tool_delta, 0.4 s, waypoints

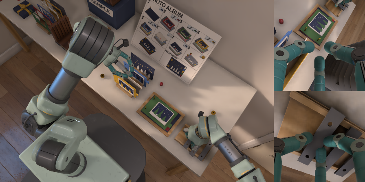R 284 979 205, 0 100 0, 76 0 -66, 17, tips 0 -21 146, 12 9 143, -11 9 143. L -16 767 441, 66 67 -34, 26 -63 -73, 19, tips 0 18 147, 15 -9 147, -15 -9 147. Base. Camera 1802, 2 91 42, 100 -2 0

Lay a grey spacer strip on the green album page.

R501499489500500500486t500512495i499492498m501491498 L500500500500500500501t500500500i500500500m500500500 B500500500
